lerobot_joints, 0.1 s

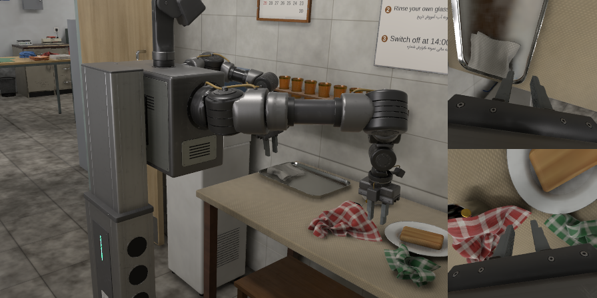R joints 99 55 -122 94 -61 0 125, 525 -452 78, 9 0 -100, 6 -100 1, 31. L joints 95 9 -106 77 -73 -1 68, 615 95 132, 17 0 -98, -98 1 -17, 32. Torso joints 704. Base. Camera -636 -1086 689, 61 73 -31, 77 -64 2
{"right_j1.pos": 98.6, "right_j2.pos": 54.6, "right_j3.pos": -121.8, "right_j4.pos": 93.6, "right_j5.pos": -60.9, "right_j6.pos": 0.1, "right_j7.pos": 125.2, "right_grip.pos": 28, "left_j1.pos": 95.1, "left_j2.pos": 9.1, "left_j3.pos": -105.8, "left_j4.pos": 77.2, "left_j5.pos": -72.7, "left_j6.pos": -1.2, "left_j7.pos": 68.2, "left_grip.pos": 29, "t1.pos": 703.5, "forward.pos": 0.0, "left.pos": 0.0, "turn_left.pos": 0.0}

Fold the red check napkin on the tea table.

{"right_j1.pos": 96.7, "right_j2.pos": 54.6, "right_j3.pos": -121.3, "right_j4.pos": 92.8, "right_j5.pos": -59.5, "right_j6.pos": -1.1, "right_j7.pos": 127.6, "right_grip.pos": 28, "left_j1.pos": 95.1, "left_j2.pos": 9.2, "left_j3.pos": -105.8, "left_j4.pos": 77.2, "left_j5.pos": -72.7, "left_j6.pos": -1.2, "left_j7.pos": 68.2, "left_grip.pos": 29, "t1.pos": 703.5, "forward.pos": 0.0, "left.pos": 0.0, "turn_left.pos": 0.0}
